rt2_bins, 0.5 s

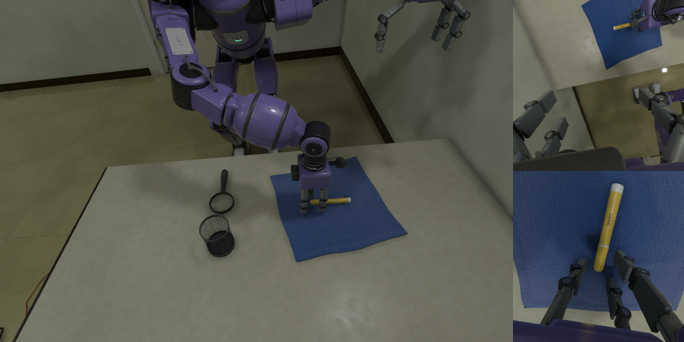R 651 210 27, 0 0 -100, 100 0 0, 42. L 512 442 410, 0 0 -100, 0 -100 0, 128. Camera 1144 109 702, -68 -8 -73, 1 99 -11

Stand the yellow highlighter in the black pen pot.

0 128 128 128 128 128 128 254 128 128 128 128 128 128 0
